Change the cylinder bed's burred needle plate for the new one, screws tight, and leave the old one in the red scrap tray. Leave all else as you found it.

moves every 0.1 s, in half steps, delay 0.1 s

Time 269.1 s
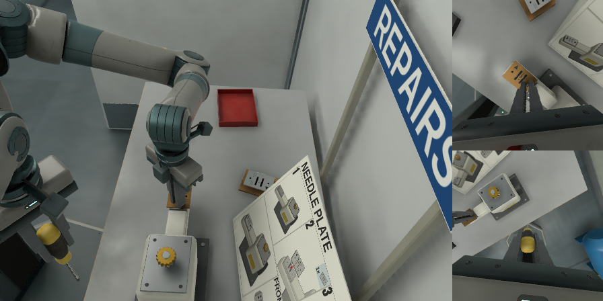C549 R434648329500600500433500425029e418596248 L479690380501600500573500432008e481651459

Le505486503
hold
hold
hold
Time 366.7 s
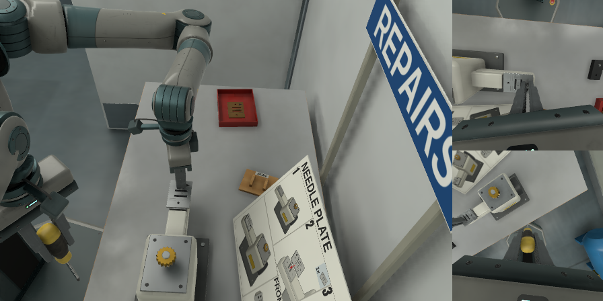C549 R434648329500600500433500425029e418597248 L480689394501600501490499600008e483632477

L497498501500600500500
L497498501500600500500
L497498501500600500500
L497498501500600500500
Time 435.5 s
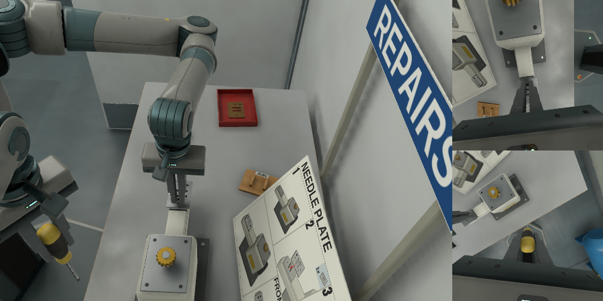C549 R434648329500600500433500425029e418596248 L479687380500600500400500505008e487629465

L497500501
hold
L496502502
L496504502
hold
L497502501
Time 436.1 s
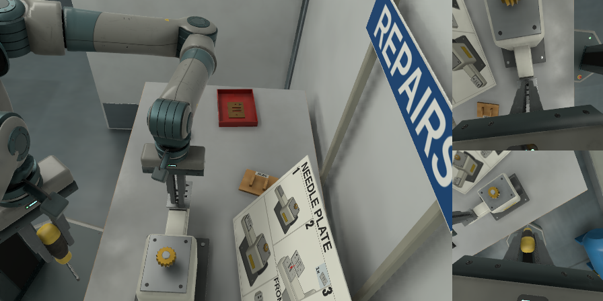C549 R434648329500600500433500425029e418596248 L479688380500600500400500505008e487630465

hold
L497502501
hold
L497498501
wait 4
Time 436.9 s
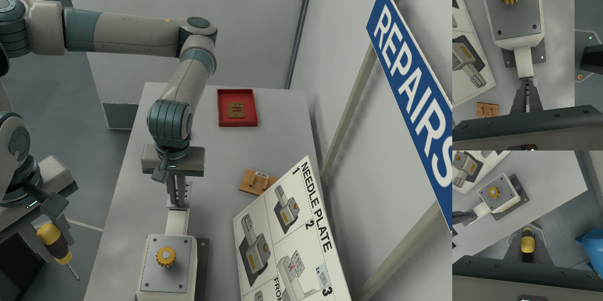C549 R434648329500600500433500425029e418596248 L479688380500600500400500505008e487630465

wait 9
L500498500
hold
L500496500
hold
hold
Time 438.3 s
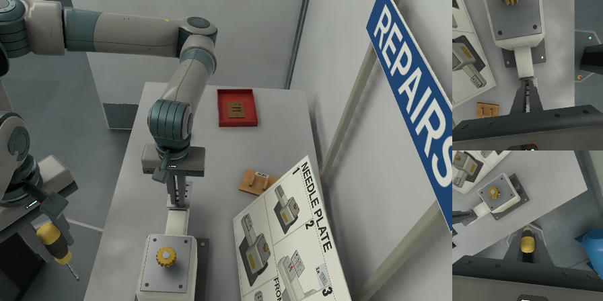C549 R434648329500600500433500425029e418596248 L479688380500600500400500505008e487630465

L497500501
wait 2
L497500501
hold
L497502501
L499502502
hold
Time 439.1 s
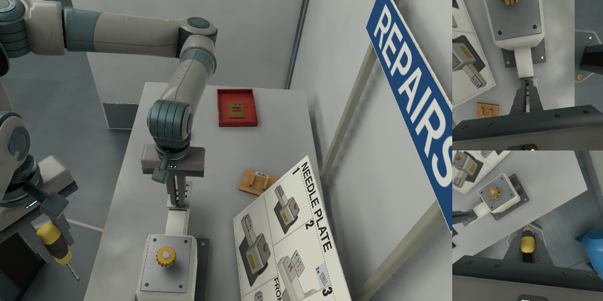C549 R434648329500600500433500425029e418596248 L479689380500600500400500505008e487630465

L500502500
hold
L497498501
hold
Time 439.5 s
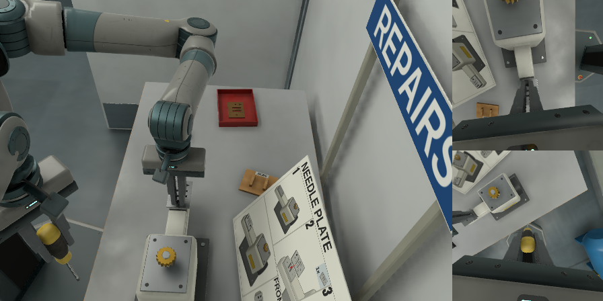C549 R434648329500600500433500425029e418596248 L479689380500600500400500505008e486631465

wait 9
L498500499
L498500499500502500500
L498502499500516500500
L498502499500532500500
L500502500500552500500
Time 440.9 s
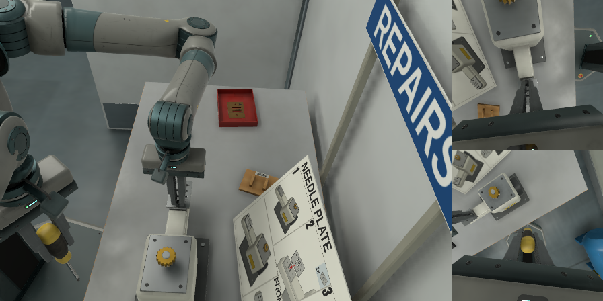C549 R434648329500600500433500425029e418596248 L479689380500600500401500510008e487630464

L500502500500568500500
L500502500500582500500
L497500501500590500500
L497500501498596499500
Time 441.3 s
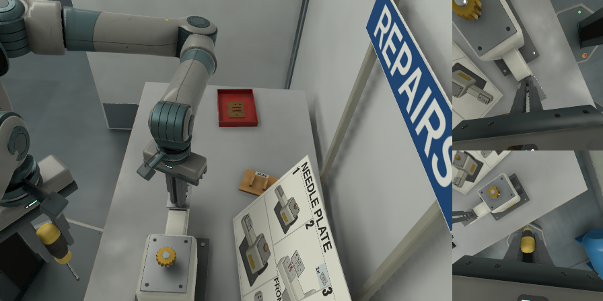C549 R434648329500600500433500425029e418596248 L479689380499600500413499549008e487630464

L497500501498598499500
L497500501498600499500
L497500501500598500500
L497500501500590500500
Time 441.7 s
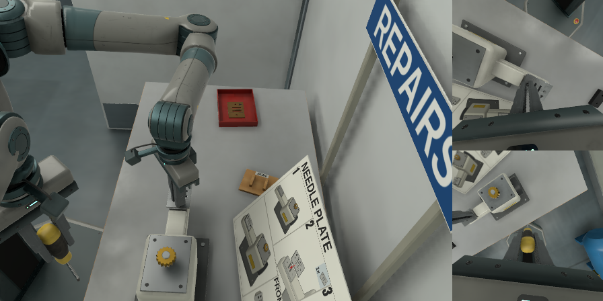C549 R434648329500600500433500425029e418597248 L479689380500600500454500589008e487628465

L497500501500578500500
L497500501500562500500
L497500501500546500500e501492498
L497500501500528500500
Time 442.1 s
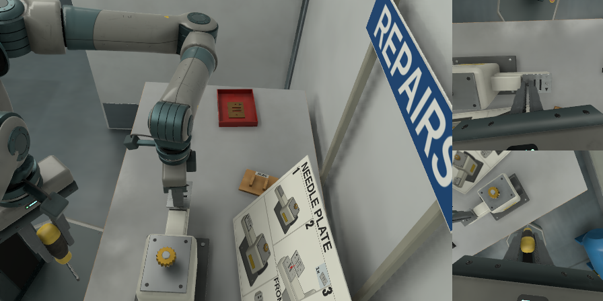C549 R434648329500600500433500425029e418596248 L479689380500600500497500600008e487627464

hold
hold
hold
hold
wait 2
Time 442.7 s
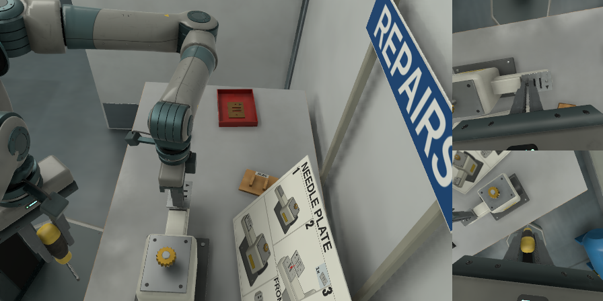C549 R434648329500600500433500425029e418596248 L479689380500600500506500600008e487626464

hold
hold
hold
hold
L496500502
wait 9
L499500502
hold
hold
L499500502500498500504
hold
hold
hold
hold
hold
hold
L499500502500508500500
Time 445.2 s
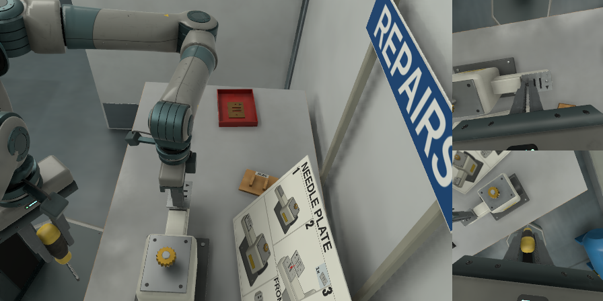C549 R434648329500600500433500425029e418596248 L479689380500600500505500600008e487626465

L499500502500520500500
L499500502500530500500
L499500502500536500500
L499500502500538500500
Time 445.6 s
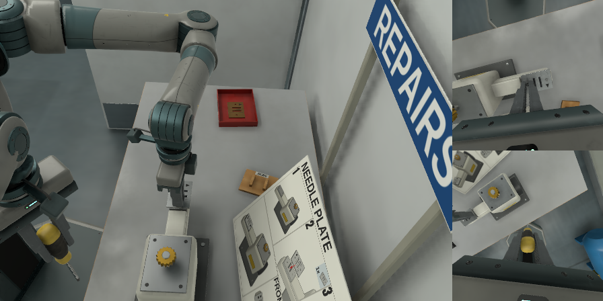C549 R434648329500600500433500425029e418596248 L479689380500600500517500598008e487626465

L499500502501538498500
L499500502501538498500
L499500502500538500500
L499500502500540500500
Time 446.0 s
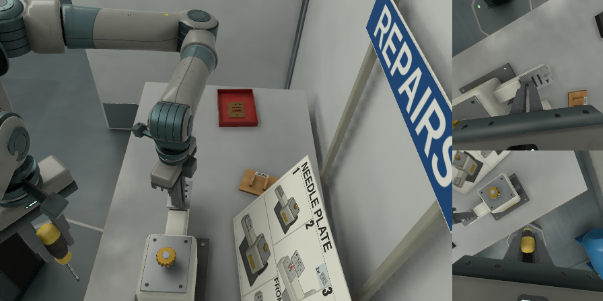C549 R434648329500600500433500425029e418596248 L479689380500600500539500592008e487625464

L498500503500540500500
L498500503500538500500
L498500503500538500500
L499500502500538500500
